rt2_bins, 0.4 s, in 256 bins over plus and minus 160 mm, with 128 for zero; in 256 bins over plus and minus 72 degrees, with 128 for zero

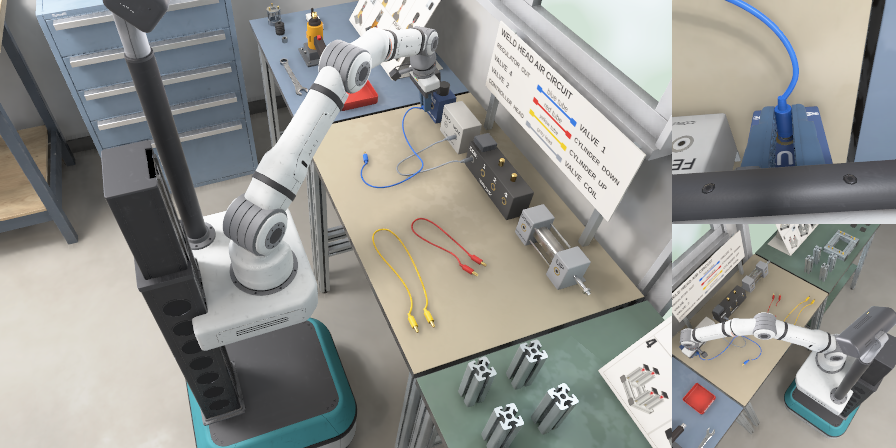R 665 395 53, 16 0 -99, -1 100 0, 13. Base. Camera -8 -802 1059, 20 62 -76, 95 -32 -1

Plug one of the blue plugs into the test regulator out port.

0 132 128 128 128 127 128 255 128 128 128
